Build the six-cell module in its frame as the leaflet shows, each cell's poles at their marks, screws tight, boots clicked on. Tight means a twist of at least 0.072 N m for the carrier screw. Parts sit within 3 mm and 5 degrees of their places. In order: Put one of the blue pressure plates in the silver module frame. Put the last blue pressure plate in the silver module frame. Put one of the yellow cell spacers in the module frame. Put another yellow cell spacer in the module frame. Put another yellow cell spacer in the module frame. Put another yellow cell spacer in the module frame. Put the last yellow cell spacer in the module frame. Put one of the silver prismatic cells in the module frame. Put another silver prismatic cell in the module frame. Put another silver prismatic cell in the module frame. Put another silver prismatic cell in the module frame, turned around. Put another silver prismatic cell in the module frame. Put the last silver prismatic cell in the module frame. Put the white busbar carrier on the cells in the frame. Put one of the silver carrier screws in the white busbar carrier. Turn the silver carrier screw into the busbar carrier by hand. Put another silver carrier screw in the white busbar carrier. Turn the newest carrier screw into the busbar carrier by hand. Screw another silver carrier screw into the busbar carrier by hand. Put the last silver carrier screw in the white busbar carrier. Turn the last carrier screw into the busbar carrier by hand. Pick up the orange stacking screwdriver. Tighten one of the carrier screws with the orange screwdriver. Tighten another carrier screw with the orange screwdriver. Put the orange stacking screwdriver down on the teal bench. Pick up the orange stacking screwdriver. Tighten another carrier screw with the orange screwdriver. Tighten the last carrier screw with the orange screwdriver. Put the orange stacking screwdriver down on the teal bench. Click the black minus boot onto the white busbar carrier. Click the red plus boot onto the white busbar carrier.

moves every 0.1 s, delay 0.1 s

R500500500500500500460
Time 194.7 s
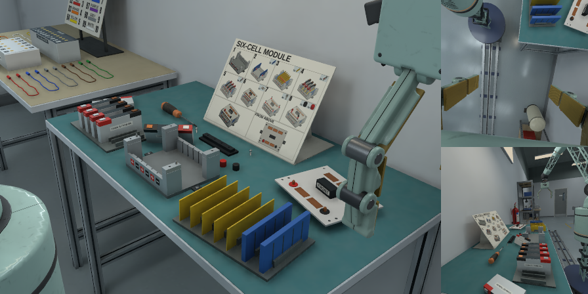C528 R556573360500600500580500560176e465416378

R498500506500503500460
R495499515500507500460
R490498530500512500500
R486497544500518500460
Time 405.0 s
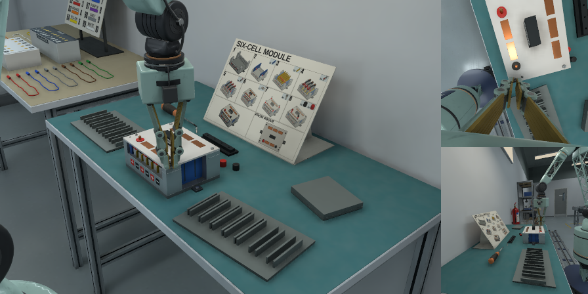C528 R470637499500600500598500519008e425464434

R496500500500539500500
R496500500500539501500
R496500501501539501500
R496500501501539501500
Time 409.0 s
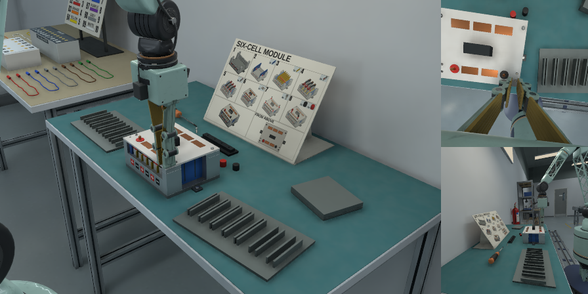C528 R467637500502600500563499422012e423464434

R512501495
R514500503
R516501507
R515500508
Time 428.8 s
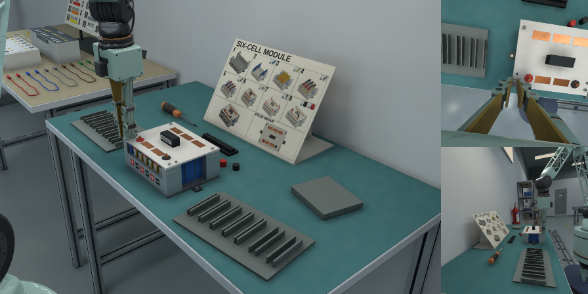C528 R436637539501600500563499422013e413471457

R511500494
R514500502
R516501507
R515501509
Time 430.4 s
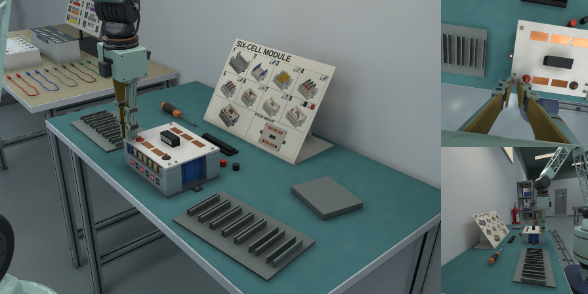C528 R439637540498600500564501423015e415471458

R507501512
R496501513
R489501506
R486501497
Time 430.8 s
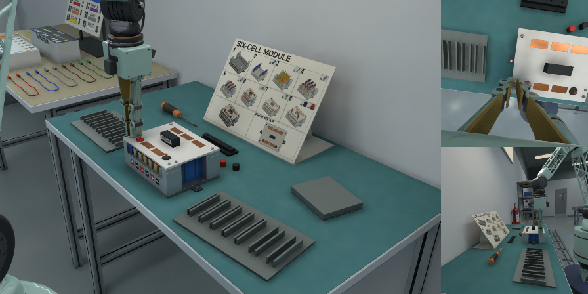C528 R440637543501600498563498423015e415473461

R487500490
R489500487
R493501490
hold
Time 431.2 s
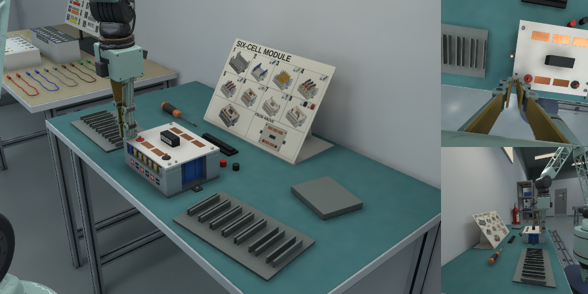C528 R435637538501600501563500422011e413470456

hold
R500500500
R500499500
R501491503500499500500
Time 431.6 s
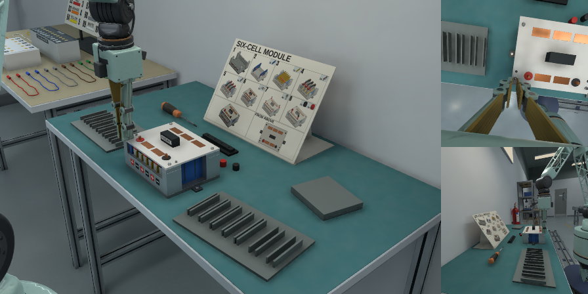C528 R435637538500600500563500422011e413471457

R502483509500496500535
R505482524500489500500
R508487540500482500500
R511494550499477500500
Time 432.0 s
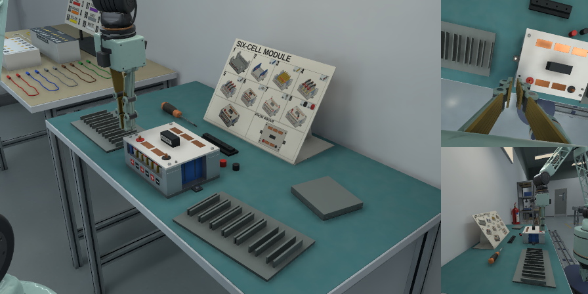C528 R437630548500600500574500433022e413472459

R511498553500475500500
R512501555501475500500
R512501555501475500500
R512501555502475500500
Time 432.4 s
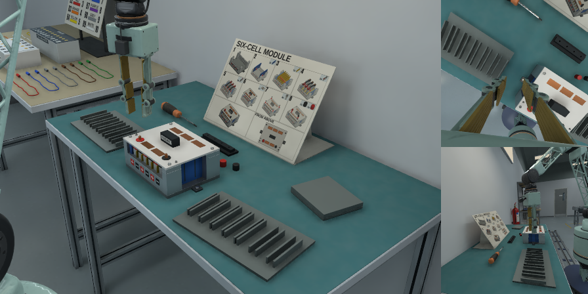C528 R442630570500600498593500464046e417481476

R512502555502475500500
R512501554502475499500
R512501555502475499500
R512501555503474500500
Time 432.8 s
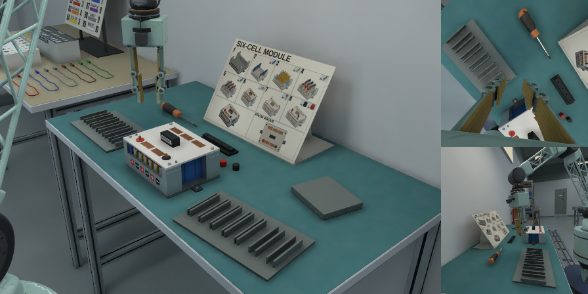C528 R447629593500600498600500500046e421493492

R513501555503475500500
R513502555503475500500
R512502555502475499500
R512503555502475499500
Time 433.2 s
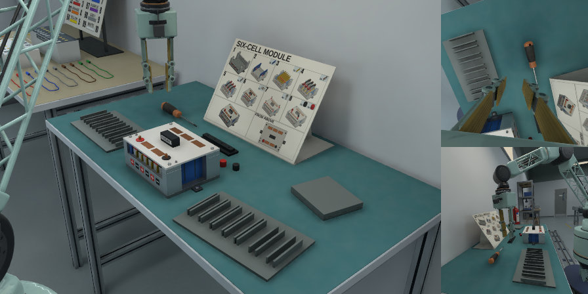C528 R452629615500600498593501536046e425509508

R511506553503476500500
R510514543503480500500
R508525532503486499500
R504536518503492499500
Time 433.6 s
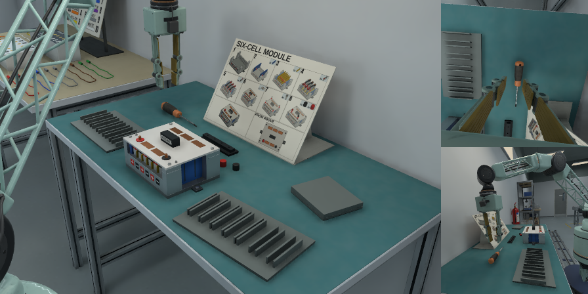C528 R456635633500600498579502561046e428527523

R502542507
R501537501
R500526500
R500512499
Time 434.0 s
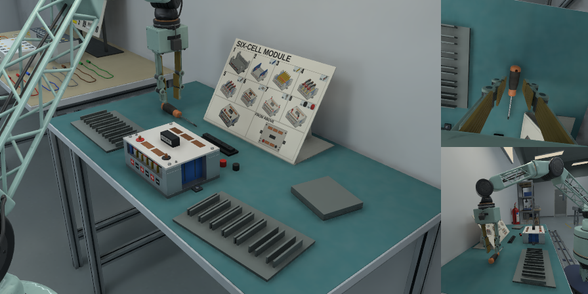C528 R456649635500600499577500564046e429532526

hold
hold
R500500501500500500500
hold
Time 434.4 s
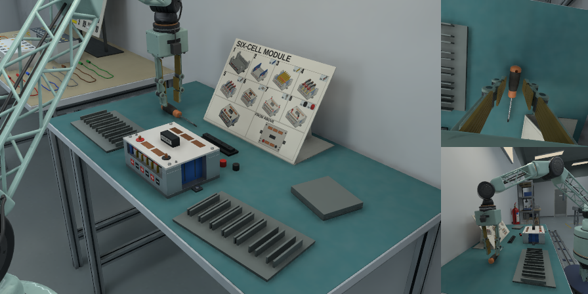C528 R456650635500600500577500563046e429532525

hold
R500505499
R500512499
R499517500
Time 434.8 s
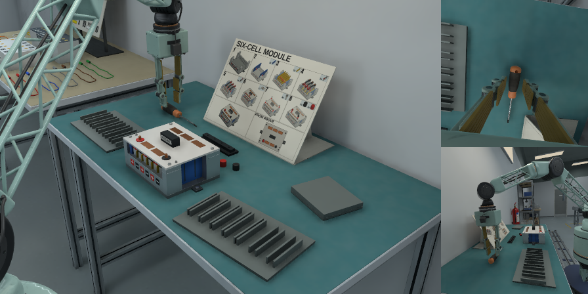C528 R456653635500600500577500563046e429533526

R499517500
R499514499
R500511499500500500468
R500506500
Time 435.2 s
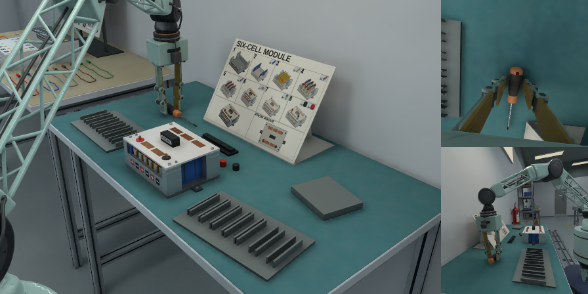C528 R456659635500600500577500563046e429535527

hold
hold
hold
hold
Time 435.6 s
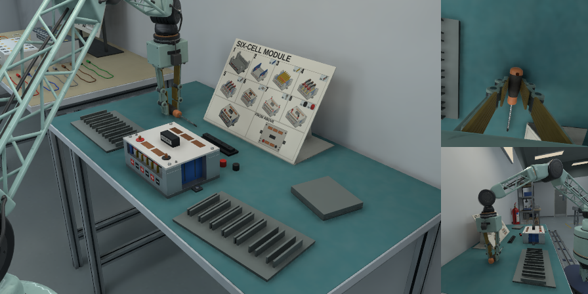C528 R456659635500600500577500563032e429535527

R500498500
R500489498501500501500
R499478494502500501500
R497468485505500504500
R495463476508500507500
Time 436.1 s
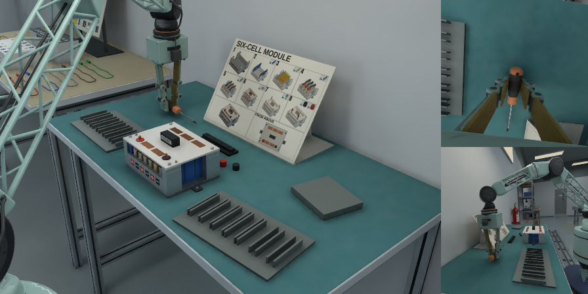C528 R455652632498600504577499564032e429527522

R494464469510500509500
R492468465511500511500
R492473462511500512500
R492473458512500513500
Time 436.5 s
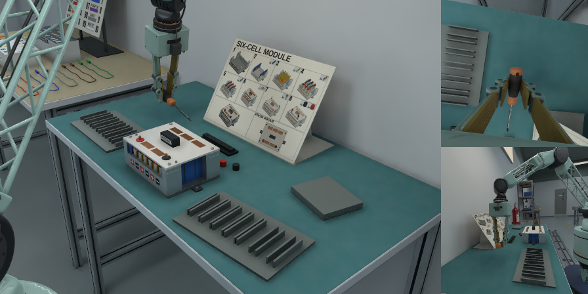C528 R452639618485597521578498563032e431503501

R491472455513500514500
R491472453514499514500
R490472453513499514500
R490473455513499514500
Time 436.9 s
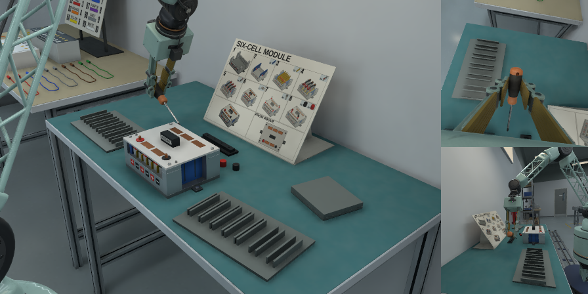C528 R448627599470586542578497562032e434486477

R491475458512499513500
R493480467510498511500
R495486478506498508500
R497494490502498505500
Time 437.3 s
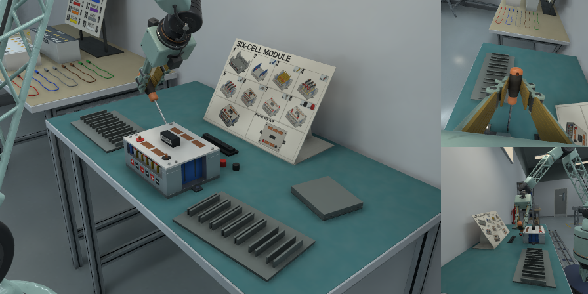C528 R445619585459573555579498562032e436478463

hold
R500501500
hold
hold
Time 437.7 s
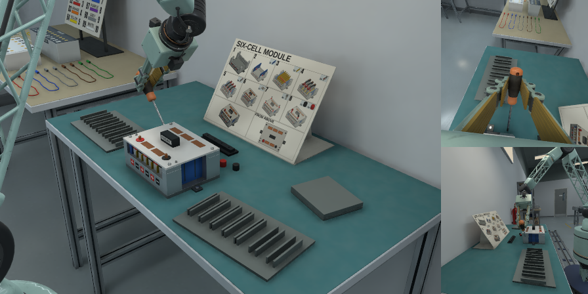C528 R445618584456572554578500563032e437479463

R502500498
R503500496
R504499495499500499500
R503498495498500498500
